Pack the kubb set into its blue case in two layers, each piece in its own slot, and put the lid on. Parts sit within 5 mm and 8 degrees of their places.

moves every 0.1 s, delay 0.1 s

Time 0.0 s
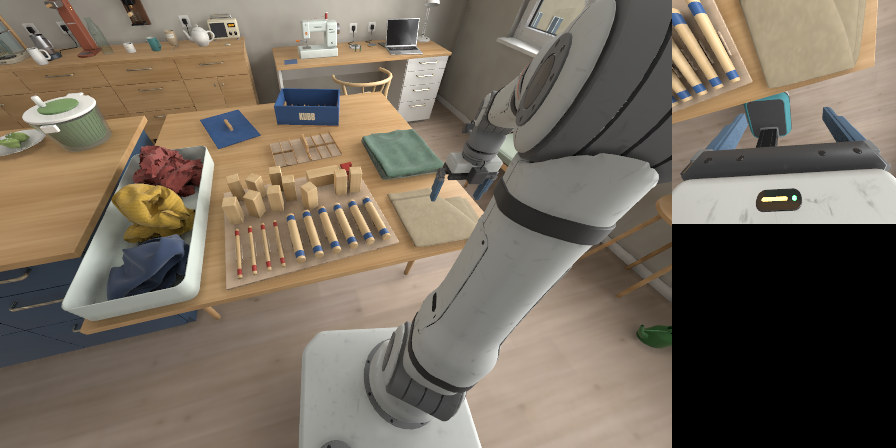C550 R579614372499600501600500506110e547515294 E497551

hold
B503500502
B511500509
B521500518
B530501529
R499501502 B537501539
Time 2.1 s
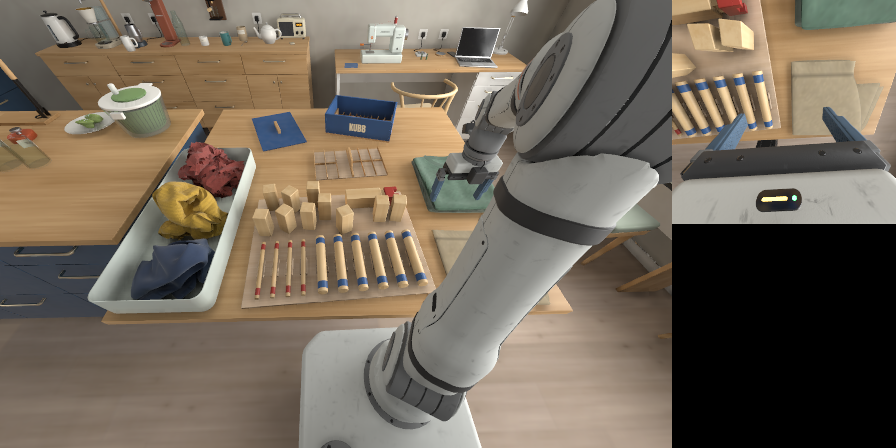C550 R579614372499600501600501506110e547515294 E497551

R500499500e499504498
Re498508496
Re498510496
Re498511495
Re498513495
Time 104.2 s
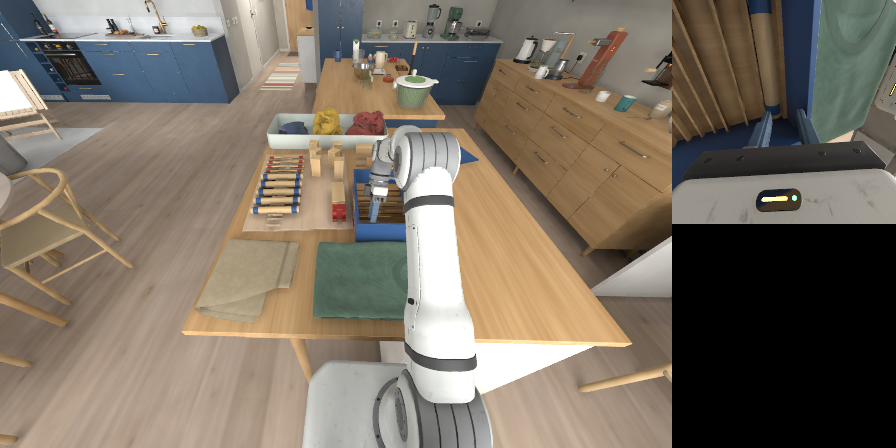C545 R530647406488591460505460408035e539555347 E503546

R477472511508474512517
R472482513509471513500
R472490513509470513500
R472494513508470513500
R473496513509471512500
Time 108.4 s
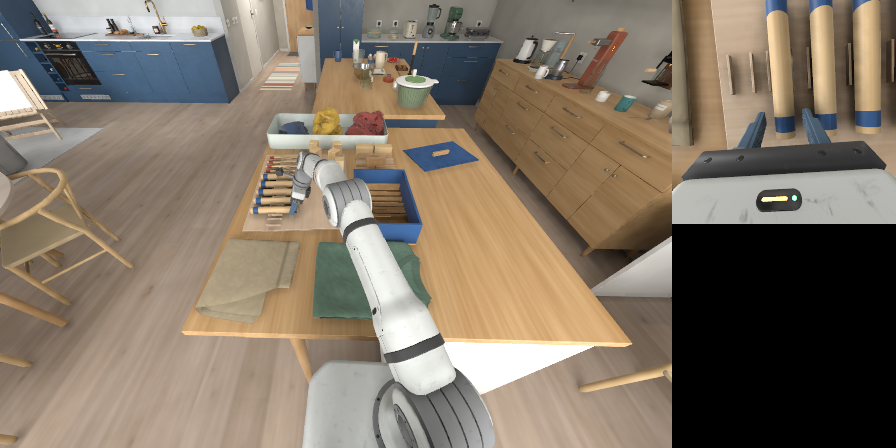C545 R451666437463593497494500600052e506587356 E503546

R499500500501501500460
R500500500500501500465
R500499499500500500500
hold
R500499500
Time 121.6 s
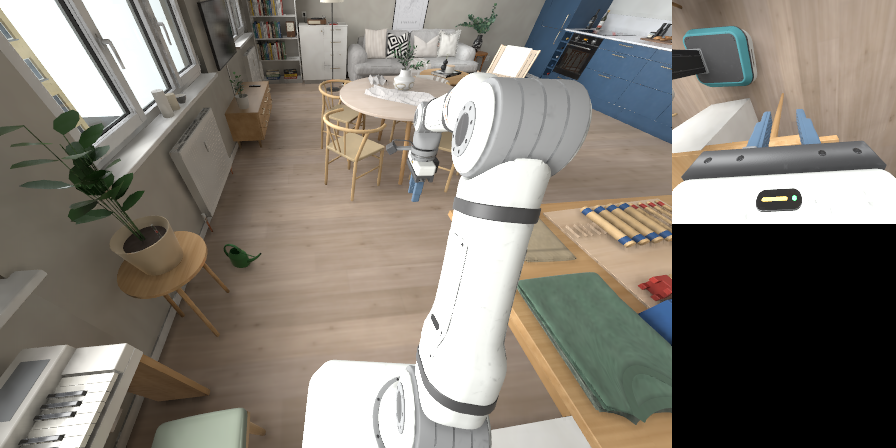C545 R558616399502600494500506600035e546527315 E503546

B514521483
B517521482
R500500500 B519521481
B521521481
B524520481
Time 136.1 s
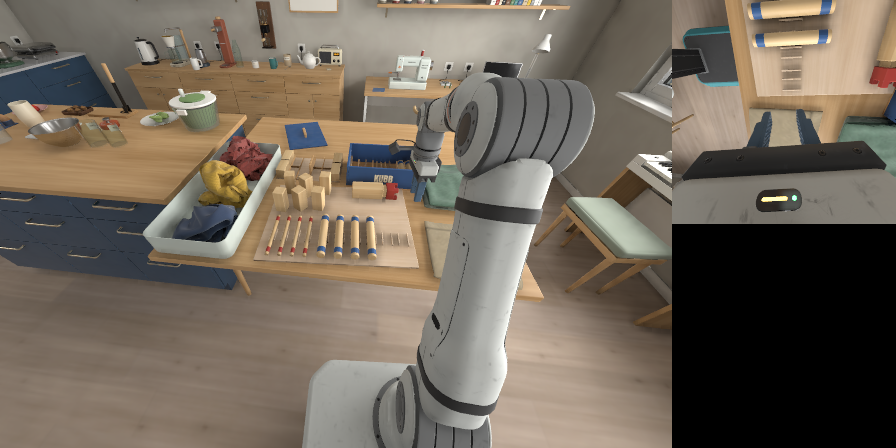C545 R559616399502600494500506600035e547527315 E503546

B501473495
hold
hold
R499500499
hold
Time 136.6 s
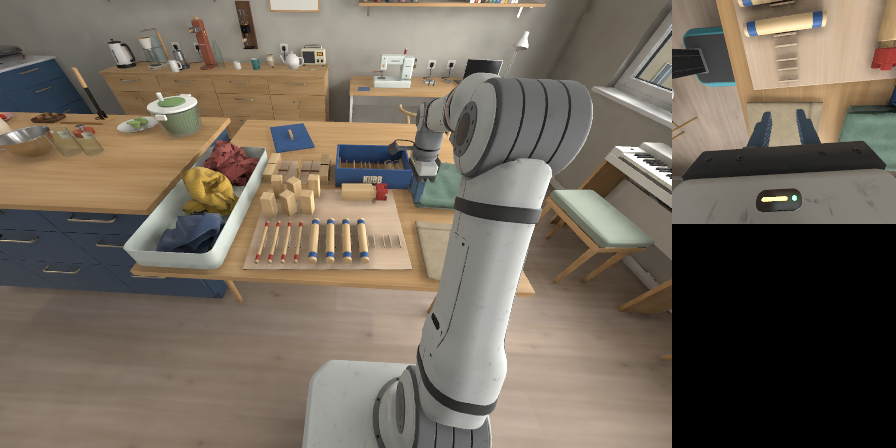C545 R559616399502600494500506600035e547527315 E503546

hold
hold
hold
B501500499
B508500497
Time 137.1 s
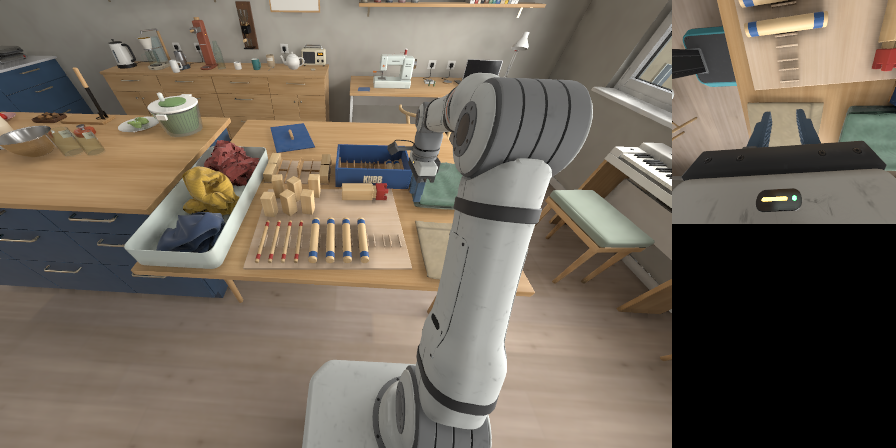C545 R559616399502600494500506600035e547527315 E503546

B518500492
B527500487
B534500487
B538500484
B538500483
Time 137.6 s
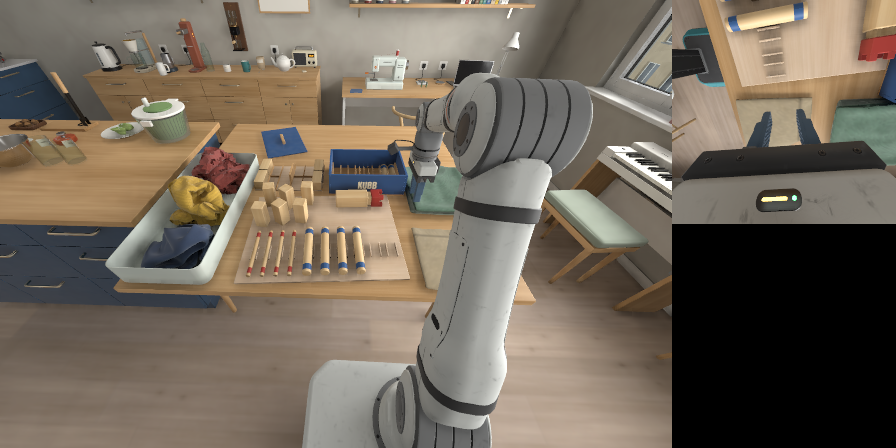C545 R559616399502600494500506600035e547527313 E503546

B533499484
B525499488
B514498497
hold
B502497501
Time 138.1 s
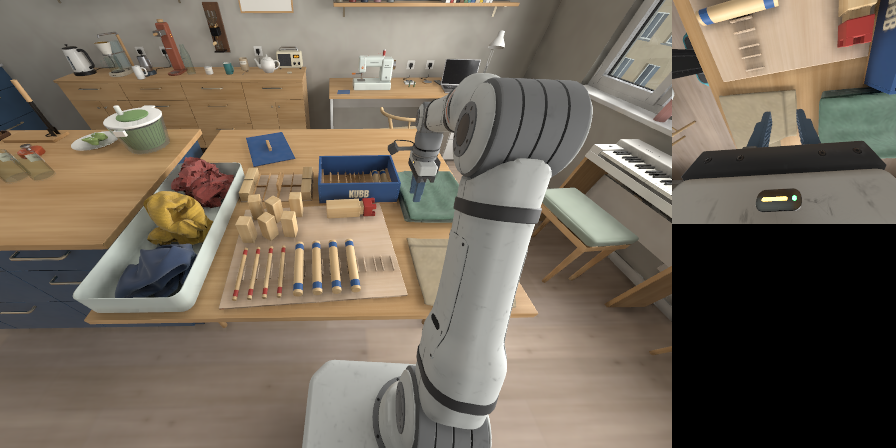C545 R559616398502600493500507600035e547527315 E503546

B502497501
B503497500
B503497500
B504497499
B505497498
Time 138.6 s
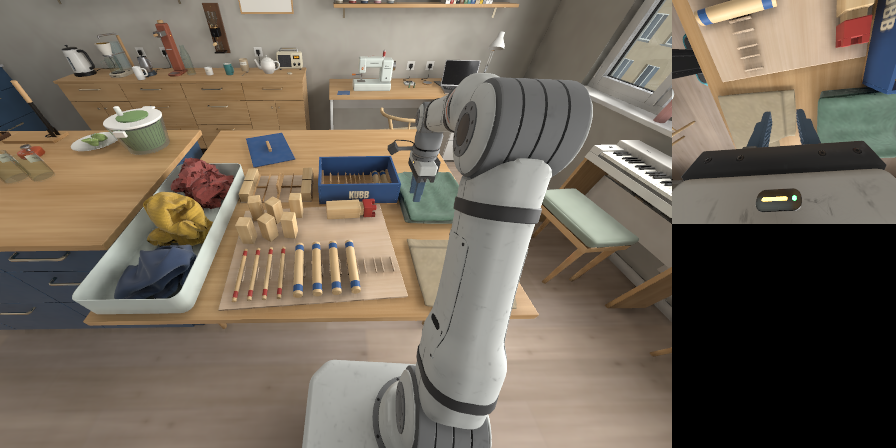C545 R559616399502600494500506600035e547527315 E503546

B506497496
B507497495
B508497494
B508497493
B509497494
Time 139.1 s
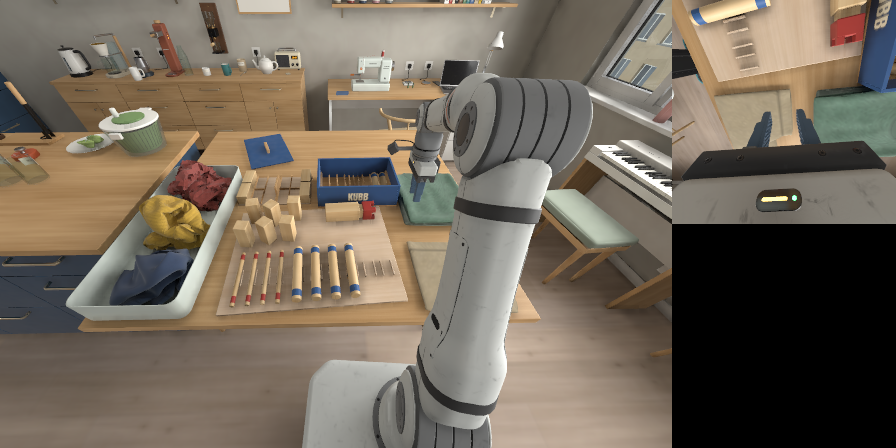C545 R559616399502600494500506600035e547527315 E503546

B510496494
B510496495
B510496496
B511496496
B511495496
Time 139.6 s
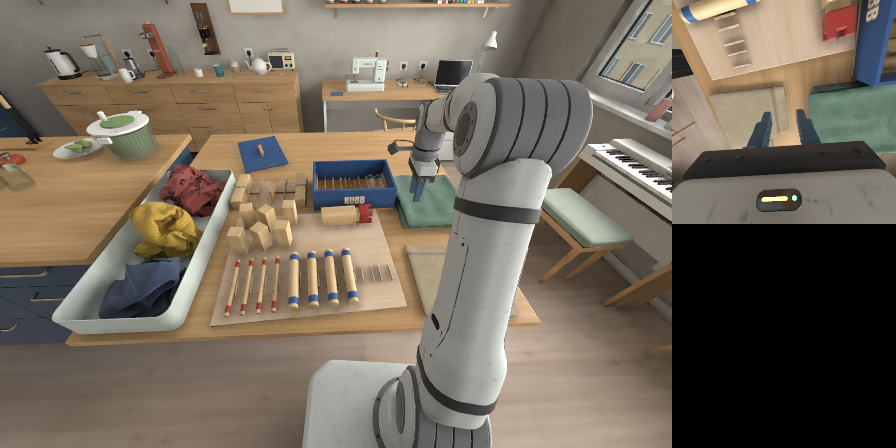C545 R559616399502600494500506600035e547527315 E503546

B511495497
B511495497
B511495497
B511494497
B511494497
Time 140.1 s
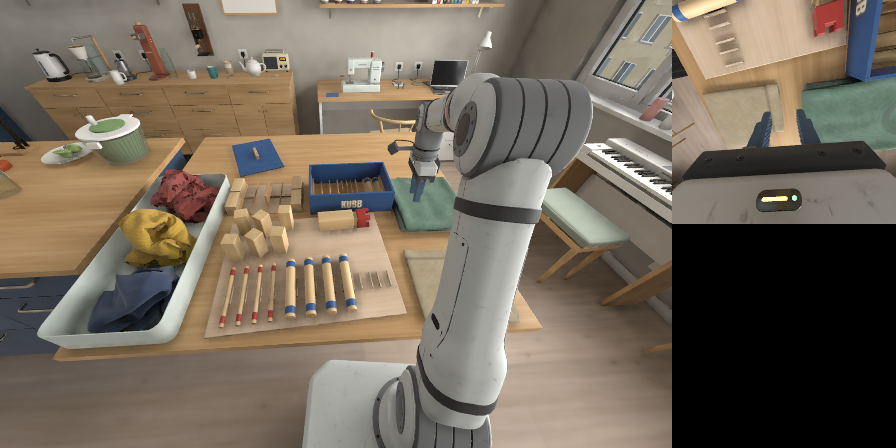C545 R559616399502600494500506600035e547527314 E503546

B511494497
B511493497
B510493497
B509493497
B509493497
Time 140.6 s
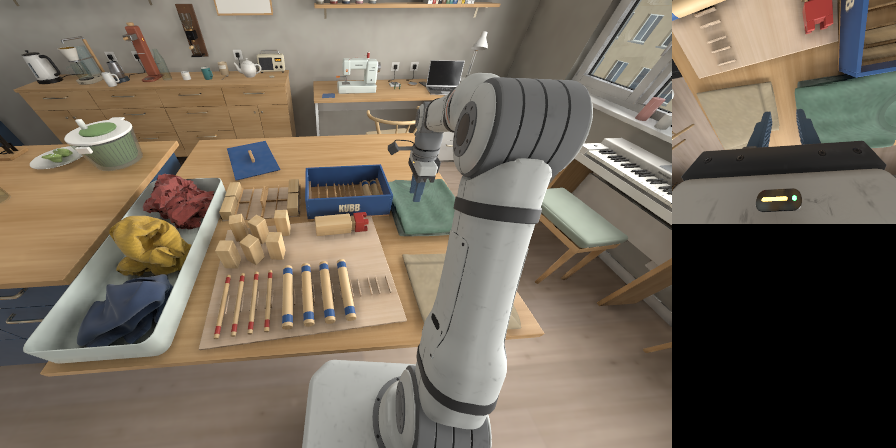C545 R559616399502600494500506600035e547527315 E503546

B508493496
B508492497
B507492496
B506492497
B505492497
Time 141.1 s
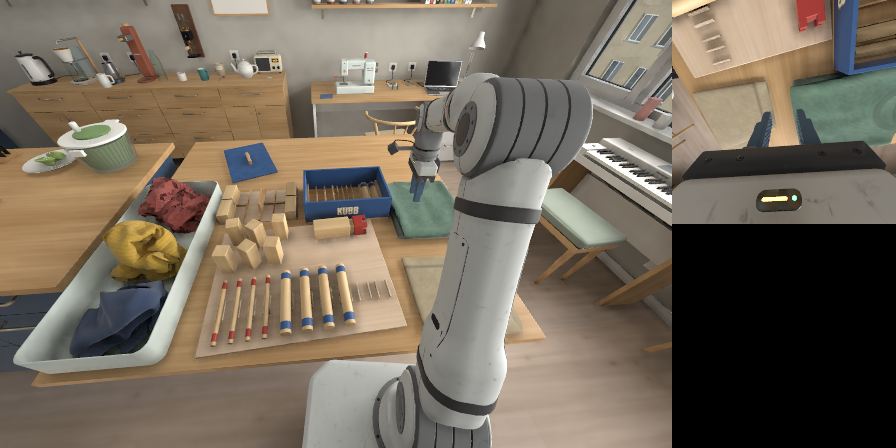C545 R559616399502600494500506600035e547527315 E503546

B504492497
B504492497
hold
hold
hold
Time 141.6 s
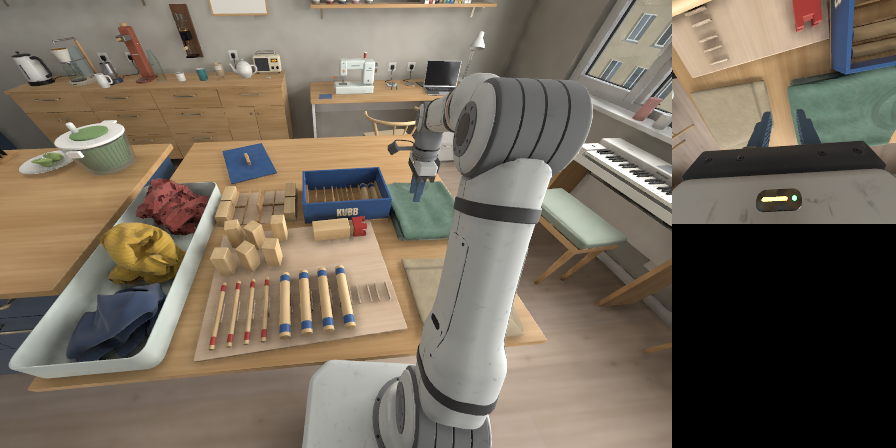C545 R559616398502600494500506600035e547527315 E503546

hold
hold
B500500500
hold
hold
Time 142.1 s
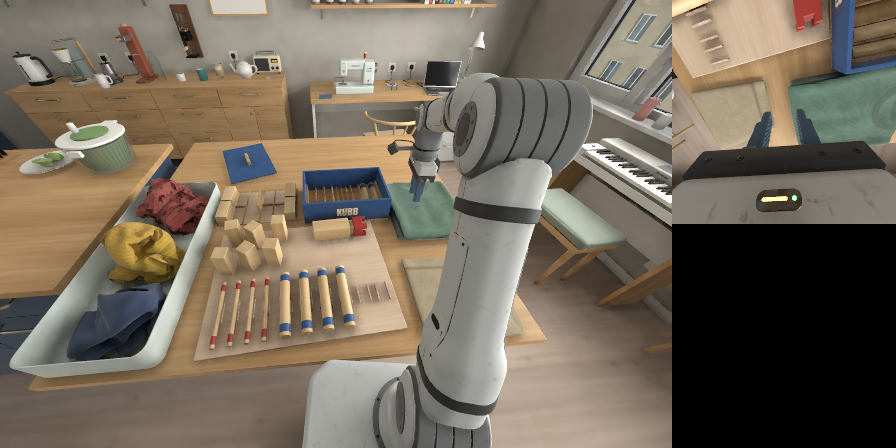C545 R559616399502600494500506600035e547527315 E503546

hold
hold
hold
hold
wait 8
R485504494500496500504
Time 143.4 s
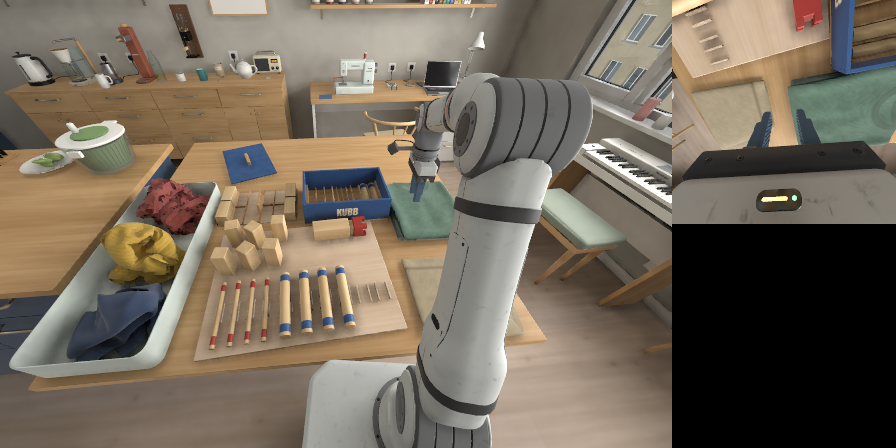C545 R559616399502600494500506600035e547527315 E503546

R469510487500491500500
R454514480501485501500
R446517476501480501500
R441518474500476501497
R440518474500474501500
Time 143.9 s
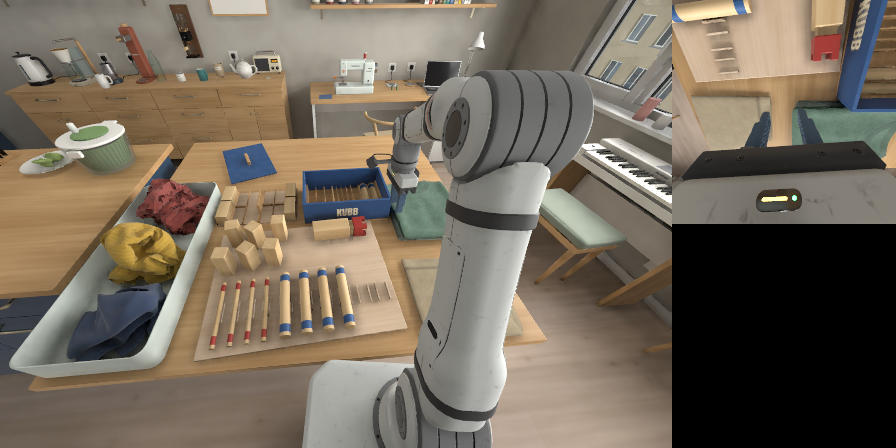C545 R541622391503600495479505598039e540524310 E503546

R440518475500473502500
R441518475501471502500
R440519475501470502500
R440519474500470502500
R440519475500470502500
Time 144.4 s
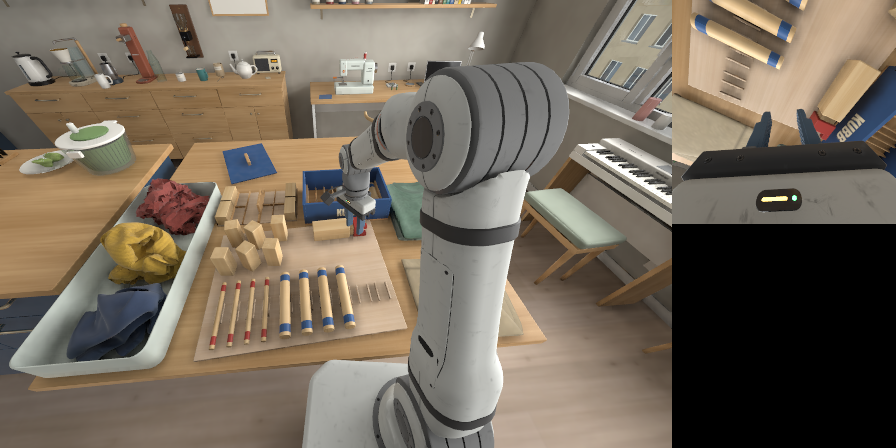C545 R509632376503600498433504574036e529522304 E503546

R440518475500469502500
R440519475500470502500
R440519475500471502500
R439519475500472502500
R439519475500474502500
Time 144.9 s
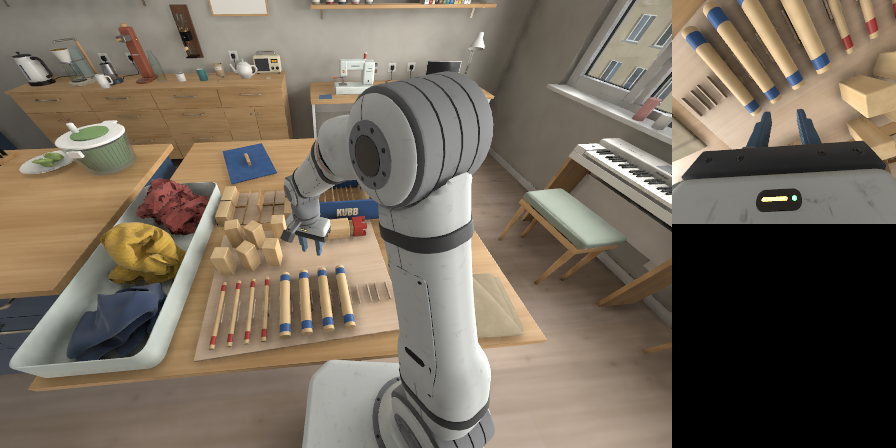C545 R478642362502600499404502528036e516524303 E503546

R440520475500477502500
R443520476500479501500
R455516482500484501500
R469511488500490501500
R484506494
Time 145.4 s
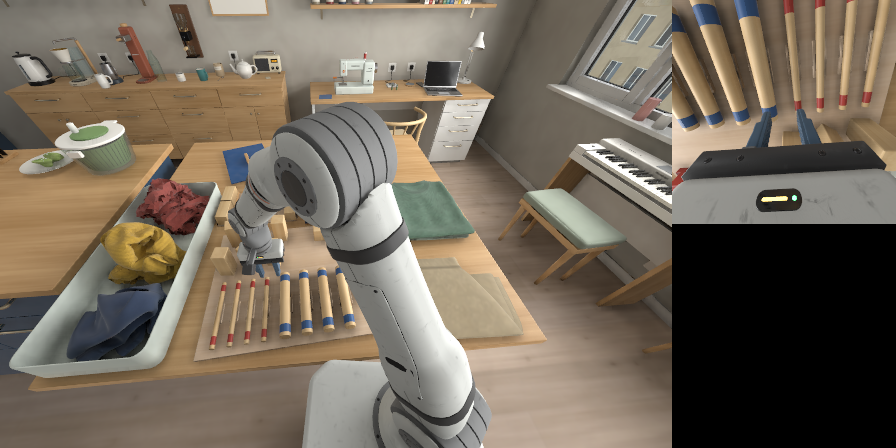C545 R449652348501600500401501487036e499530303 E503546

R493503498500499501500
R497501500
hold
hold
hold
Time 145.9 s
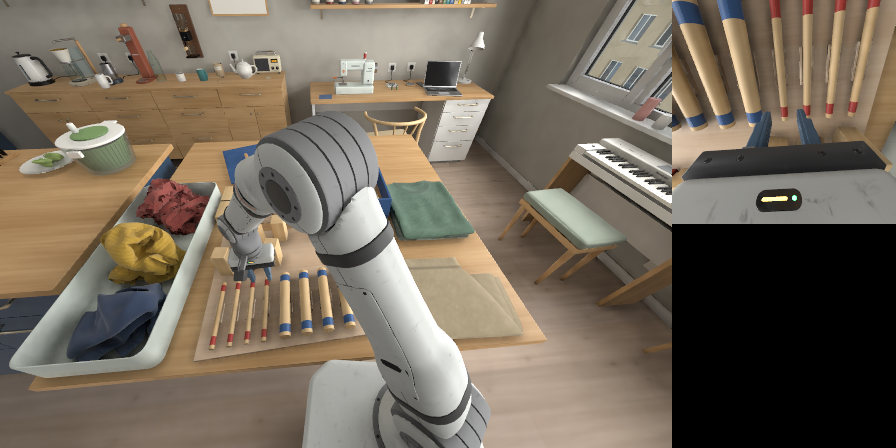C545 R444654347500600500401500484036e496532303 E503546

hold
R501512499
R501525498
R501529499
R501527499
R501522499
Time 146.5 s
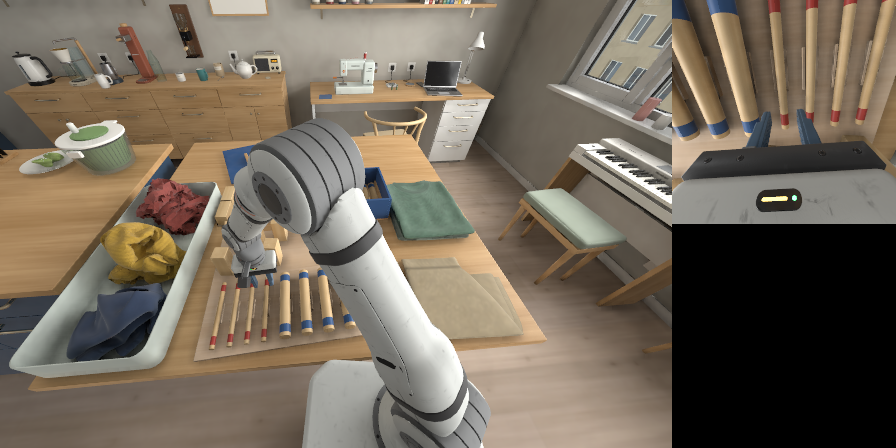C545 R444662346500600500401500484036e493535306 E503546

R500517499500500500464
R500510500
R500504500
hold
hold
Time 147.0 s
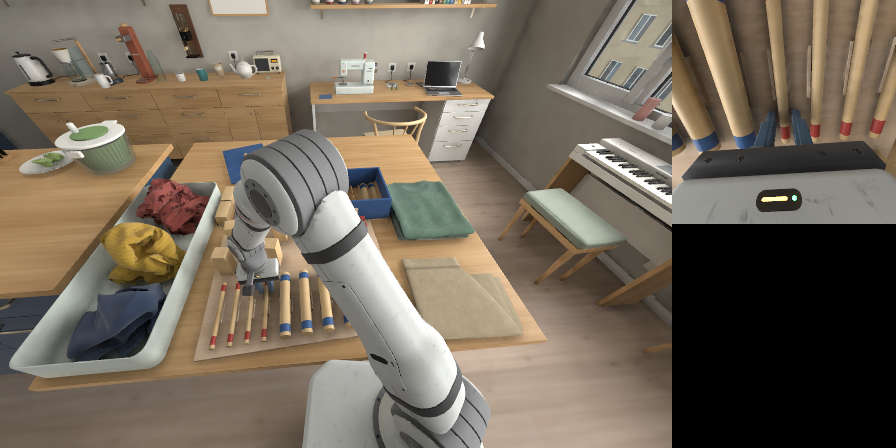C545 R444670346500600500401500484017e489539309 E503546

hold
hold
hold
R500481500500505500500
R501462502500512500500
R506450507500521500500
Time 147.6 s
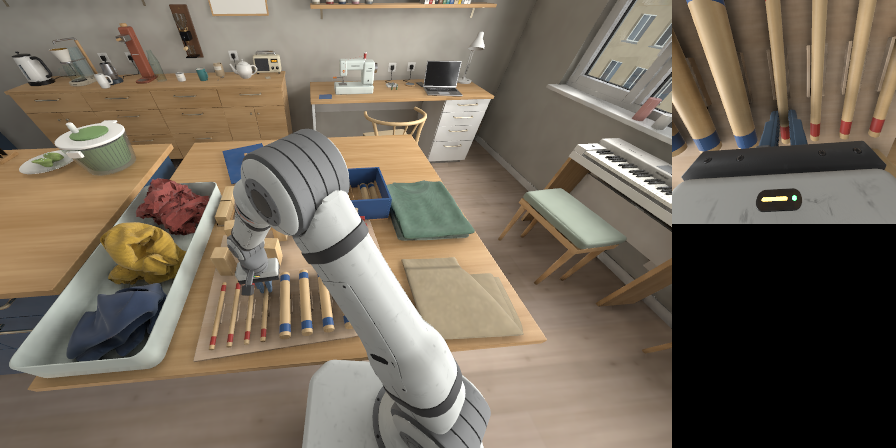C545 R444668346500600500401500486013e490538307 E503546

R510449513500529500500
R514454521499533499500
R517462527499533499500
R520474531499533499500
R522482533500533499500
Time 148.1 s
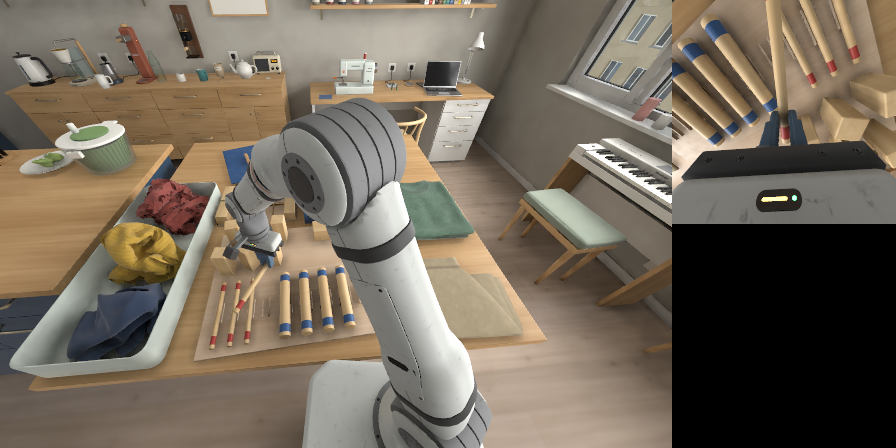C545 R450643355500600499407501537013e503529303 E503546

R523488534500533499500
R523493534500533499500
R523497534500533499500
R522499533500533499500
R522500533500533499500
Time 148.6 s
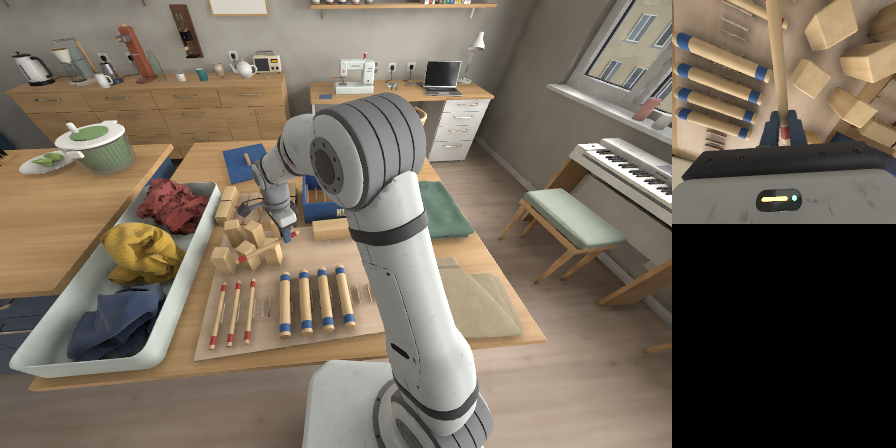C545 R461637373501600498446502584013e508530310 E503546

R521500533501533499500
R522500532500533498500
R522500532500533498500
R522500533500533499500
R521500533501533499500
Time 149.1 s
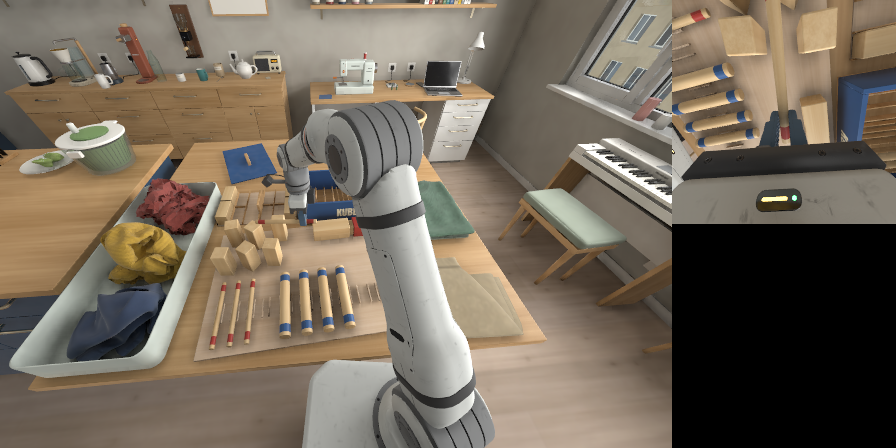C545 R473637391501600496505504600013e511535321 E503546

R522500533500533499500
R523500534500533499500
R524500536500534498500
R524500536500534498500
R525501537500533499500
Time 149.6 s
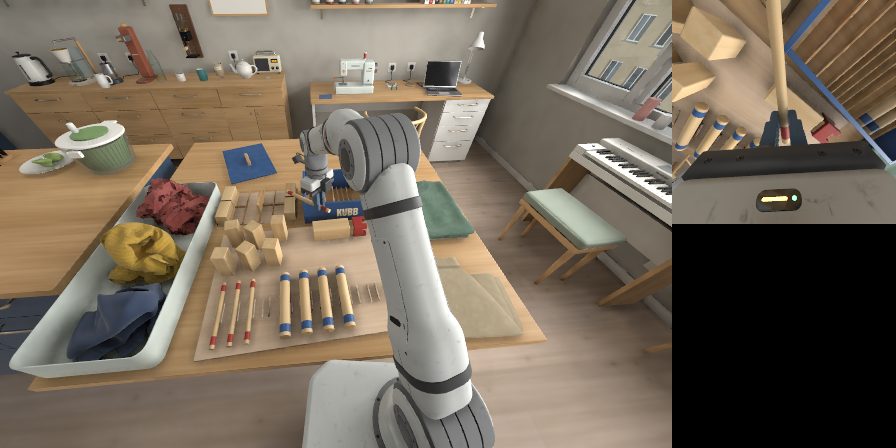C545 R485637410501600495563503578013e515543332 E503546

R527501540501533499500
R529502543501533498500
R529504544500531498500
R524506536500524499500
R517506526500516499500
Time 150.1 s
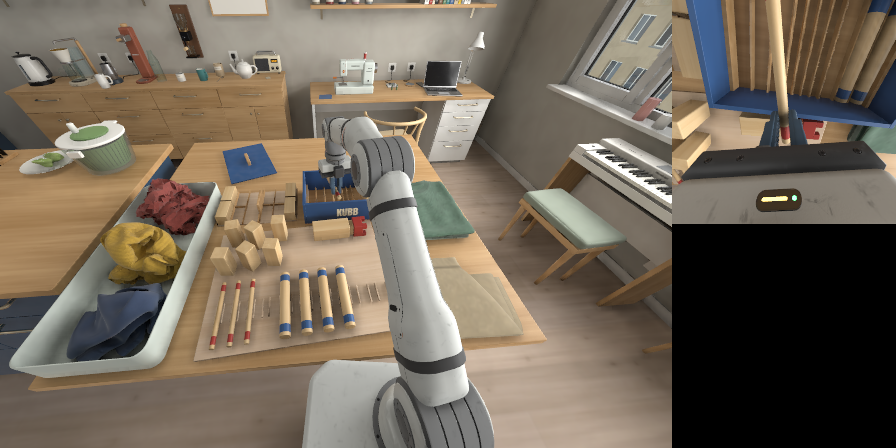C545 R499638432501600494596501527013e521559347 E503546

R509502514501508499500
R504501506501503500500
R501500501500501500500
R500499500
hold
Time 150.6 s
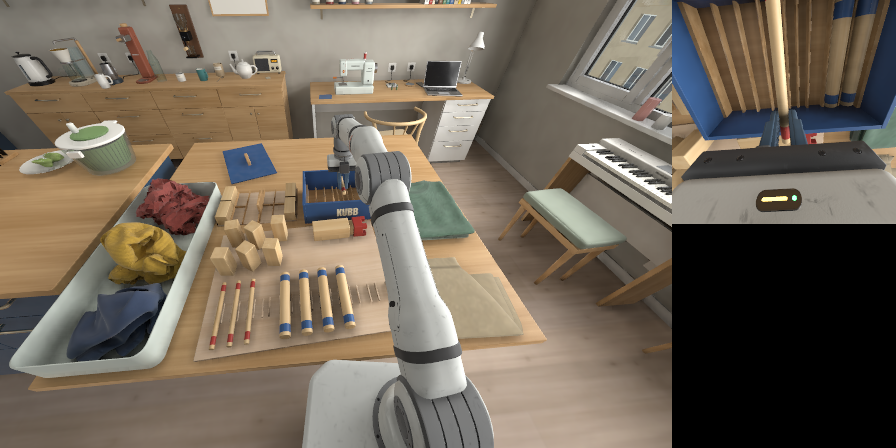C545 R504639440500600494599500512013e523568353 E503546

hold
hold
R501511500501500500500
R501523500
R501534500
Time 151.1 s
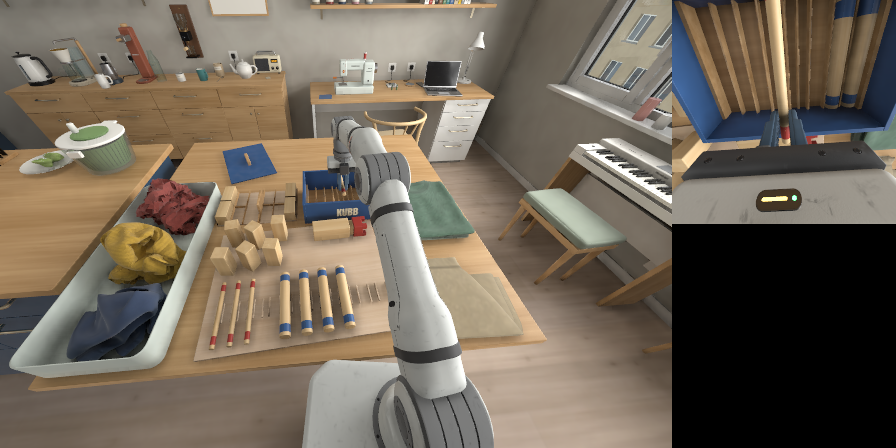C545 R504642440501600494599500512013e523568353 E503546

R500538500
R500538499
R500533500
R500527499
R499520500
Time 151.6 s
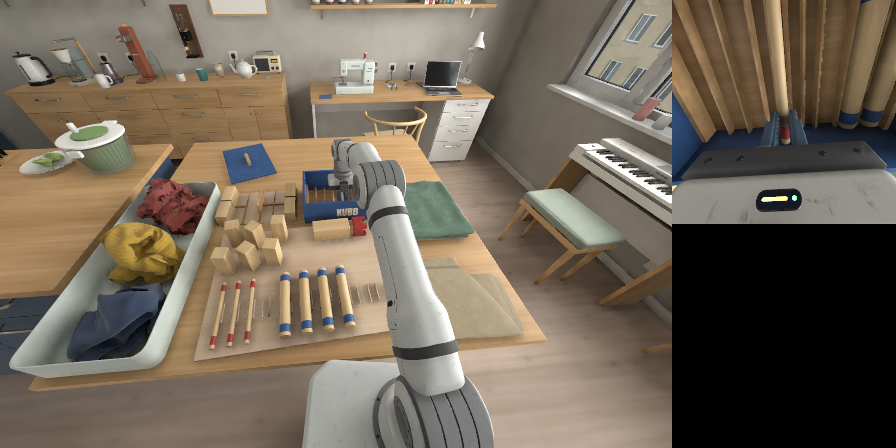C545 R504661440501600494599500512013e522575356 E503546

R500515500
R500511500
R500507499
R500503499
hold
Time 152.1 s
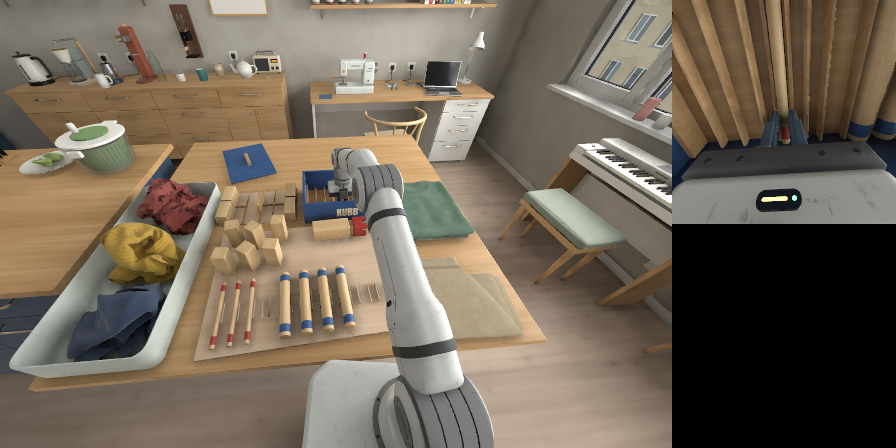C545 R504668440501600495599500511013e522578357 E503546

hold
hold
R500501500500499500514
R500501500500499500506
hold
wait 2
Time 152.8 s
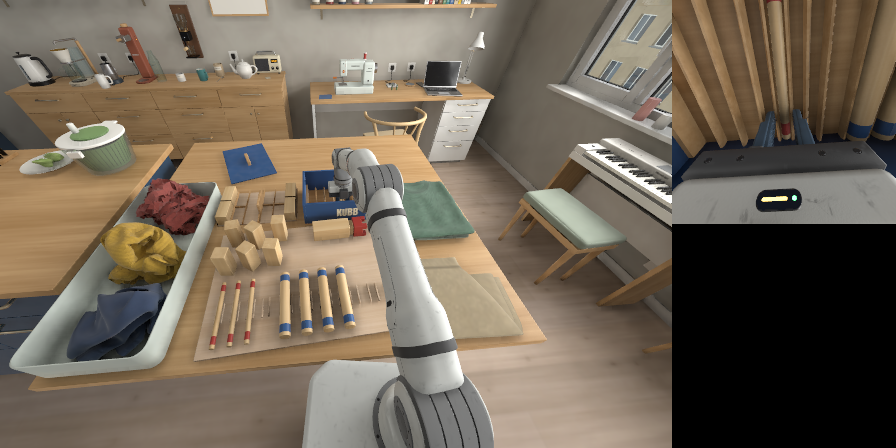C545 R504668440500600495599500512023e522578357 E503546

hold
R500498500
R500485500
R500469500
R500455499
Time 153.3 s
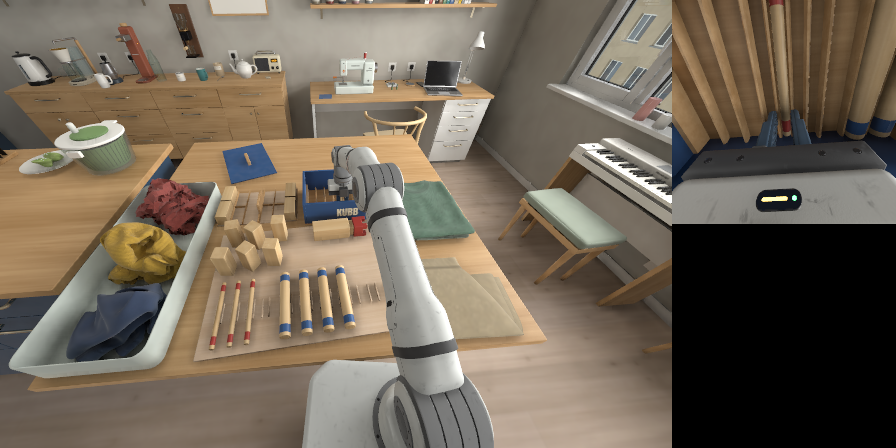C545 R504664440501600495599500512019e522577356 E503546

R498451497500498500517
R490453487500487501500
R480460474500475501500
R473473465500469501500
R471485462500468501500
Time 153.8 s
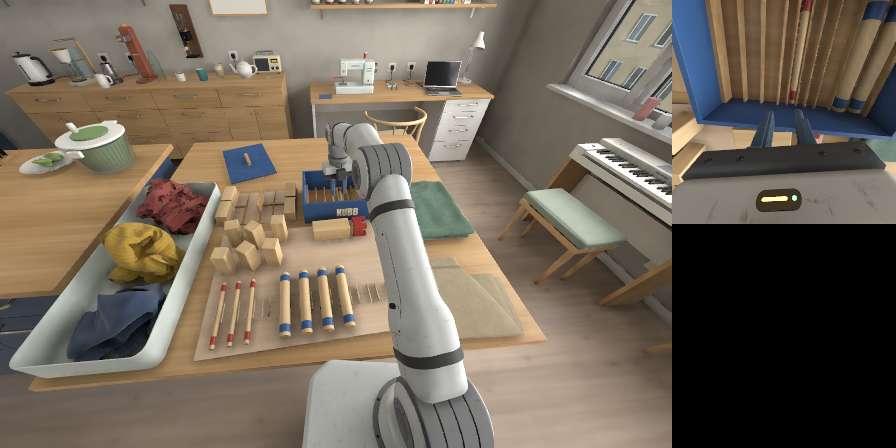C545 R498641432501600496593501536033e521562349 E503546

R471493463499468501500
R472496464499468501500
R474498465500468501500
R475499467500468501500
R476499468500468501500
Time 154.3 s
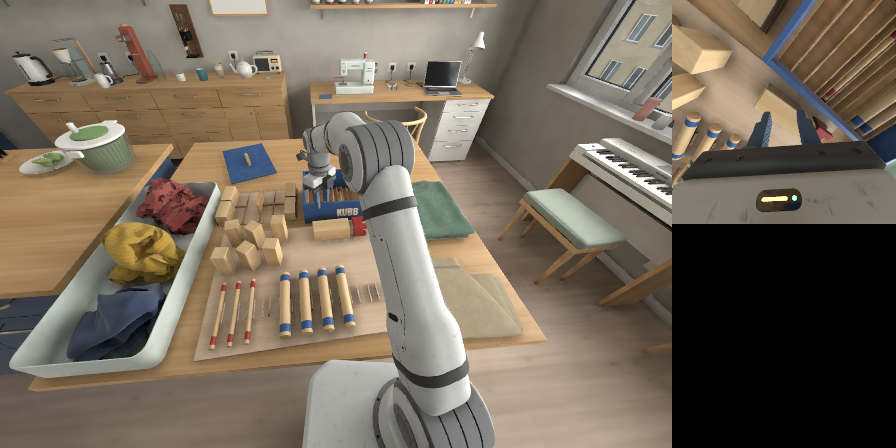C545 R484638412501600497556502583036e515546335 E503546

R476499469500468501500
R477499469499468501500
R477500470499468501500
R477500471500468501500
R477500470500468501500
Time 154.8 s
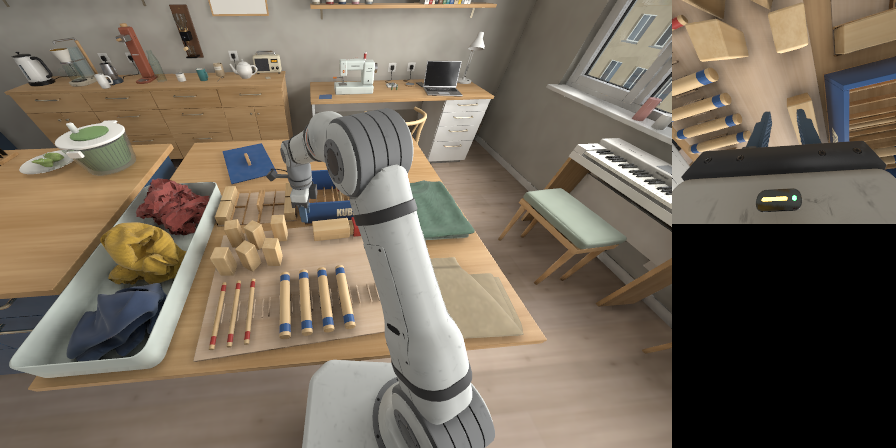C545 R471638396501600498500502600036e510539325 E503546

R477499470500468501500
R477499470500468501500
R477500470499468501500
R476501470499467501500
R476502469500467501500
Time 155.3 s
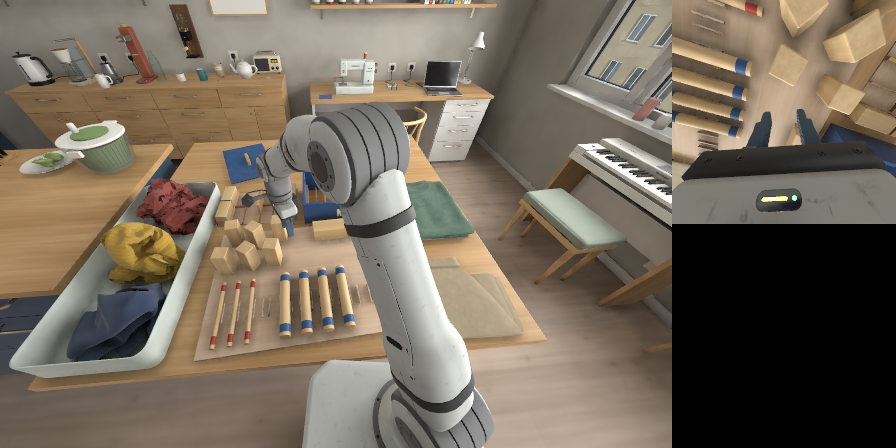C545 R459638379501600498443502582036e506534315 E503546

R475503468500468501500
R475505467500468500500
R474508467500468500500
R473512466500468501500
R473516465500468501500
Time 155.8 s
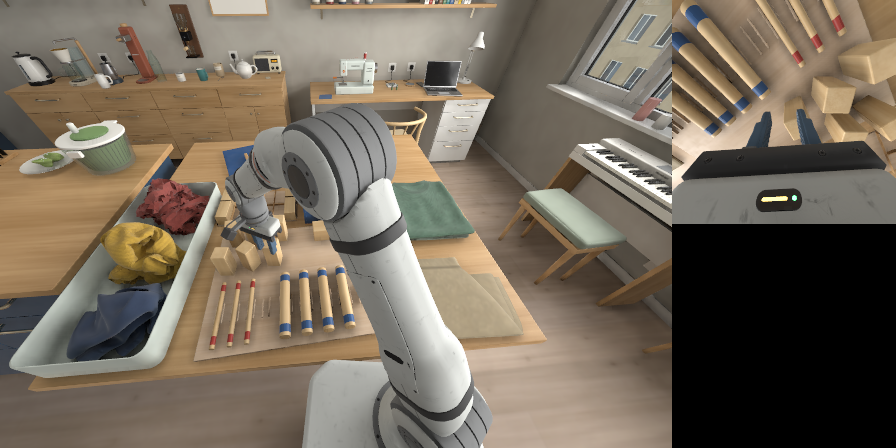C545 R446641361501600500406501535036e501531307 E503546

R473522465500469501500
R475527467500472500500
R481523476500479500500
R489517485499487501500
R495509493499494501500
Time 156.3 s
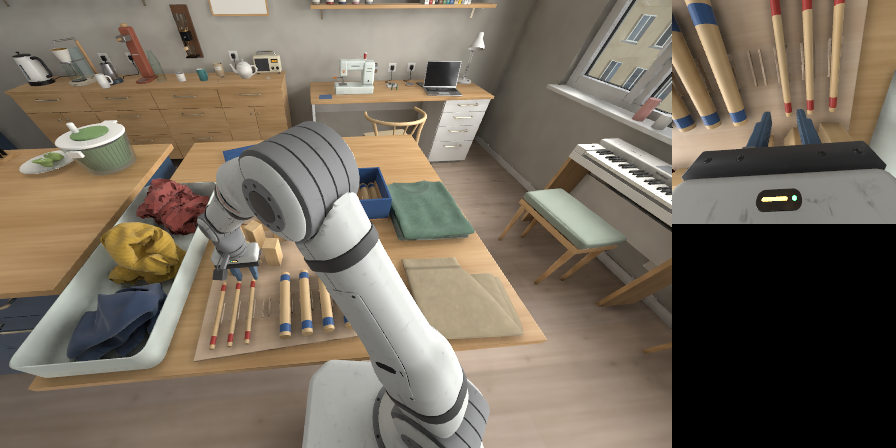C545 R434653345501600501401501486036e492534303 E503546

hold
R499500499
hold
R500500500
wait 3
R501512500
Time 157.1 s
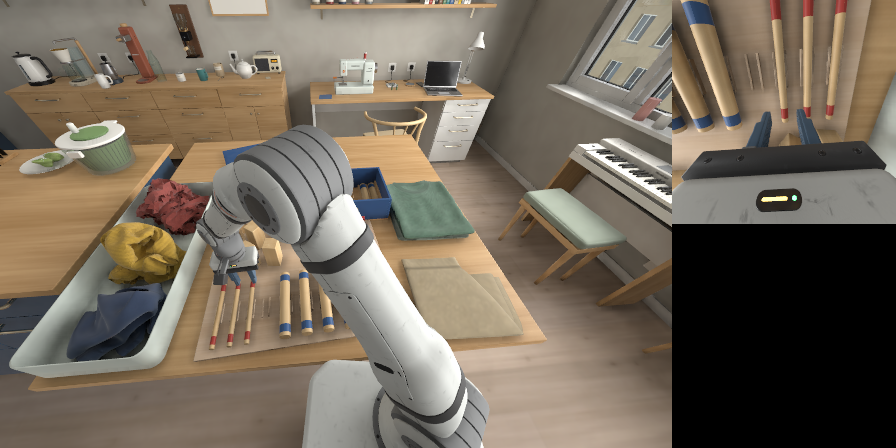C545 R433655344500600500401500483036e490535303 E503546

R501524500
R500529500
R500526500
R500521500
R500516500500500500464
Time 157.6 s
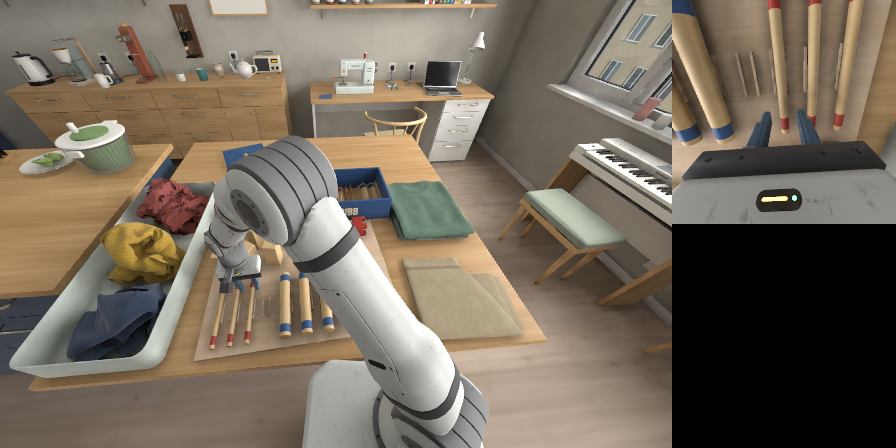C545 R433665344500600500401500484036e485540306 E503546

R500510500
hold
hold
hold
hold
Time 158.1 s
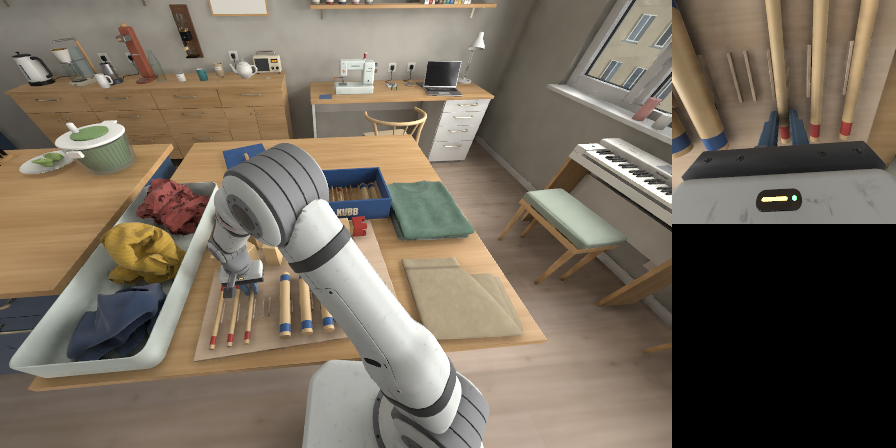C545 R433670344500600500401500484014e483543308 E503546

hold
hold
R501482500500505500500
R502462502500511500500
R507448507500521500500
R512445513499529500500
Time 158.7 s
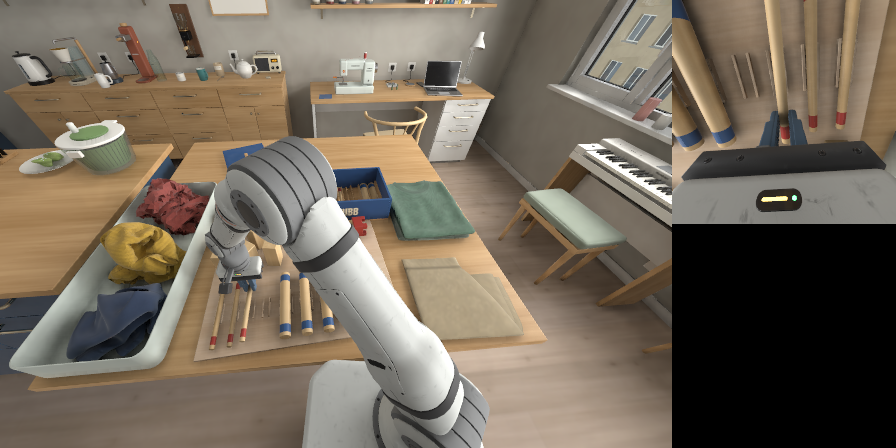C545 R433662345500600500400500491013e487539305 E503546

R518451521499533500500
R523460527499533499500
R526473532498533499500
R528482535499534499500
R529490535499534499500
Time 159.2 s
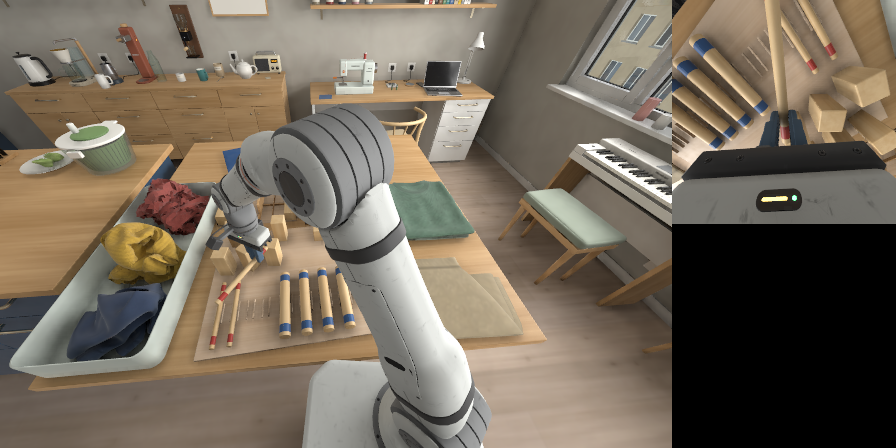C545 R443639357499600498412500548013e500530304 E503546

R529494535499533499500
R529498534499533499500
R528500534499533500500
R527500533499533500500
R527500533499534499500
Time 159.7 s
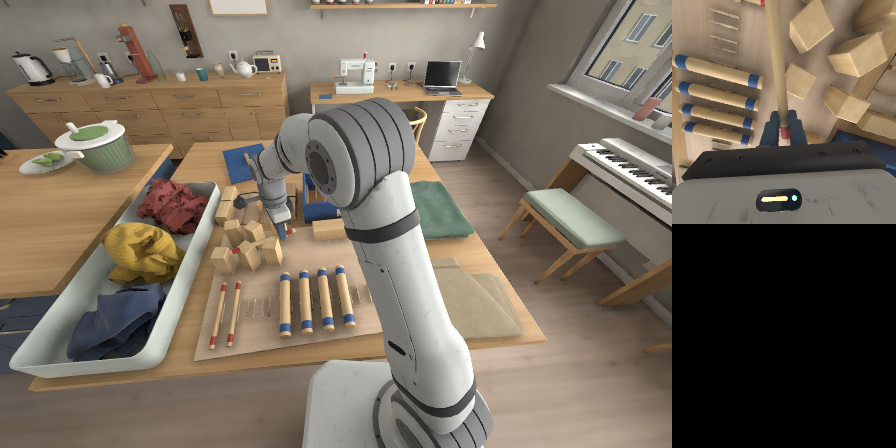C545 R458636376498600496457503590013e507532313 E503546

R527500533499534499500
R528500533498533499500
R528500533498533499500
R528500534498533499500
R528500534498533499500
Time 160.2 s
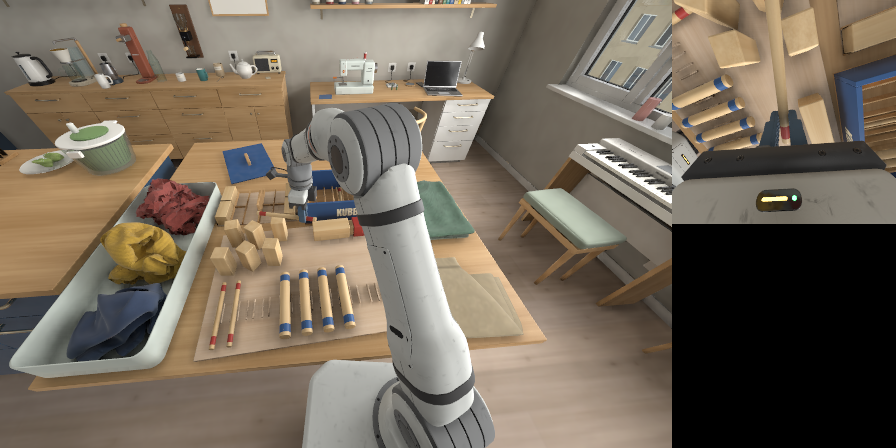C545 R473636394496600493519507598013e512537323 E503546

R529500535498533499500
R529500536498534499500
R530500537498534499500
R532501540498533499500
R535501542498533499500
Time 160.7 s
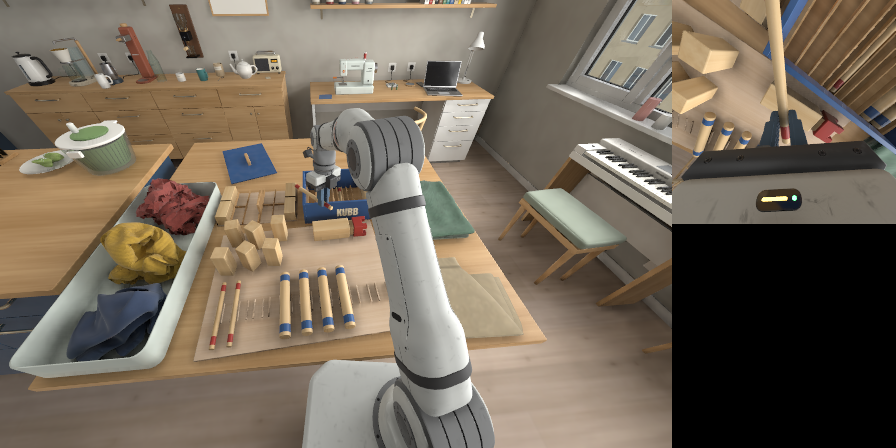C545 R488636413494599492573510568013e518545335 E503546

R537503545498533499500
R537504545498531499500
R530505537499523499500
R521505525499515500500
R511503513500508500500
